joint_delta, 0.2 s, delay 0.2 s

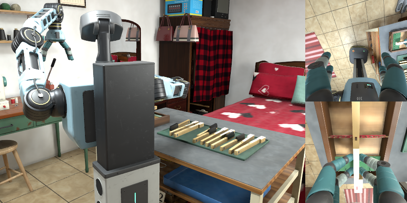R joints 68 68 -60 97 -97 101 15, 474 -374 100, 0 0 -100, -98 -20 0, 7, tips 19 -11 130, 19 12 131, -19 12 131, -19 -11 130. L joints 139 3 -111 42 -44 115 -49, 475 60 429, 0 0 -100, 0 -100 0, 112, tips 19 66 131, 19 -66 131, -19 -66 131, -19 66 131. Torso joints 615. Base. Camera -874 406 520, 81 -54 -23, -56 -83 0

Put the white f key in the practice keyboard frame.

R482505493506488475501493t500511495i500482491m500482491r500517491 B500500500
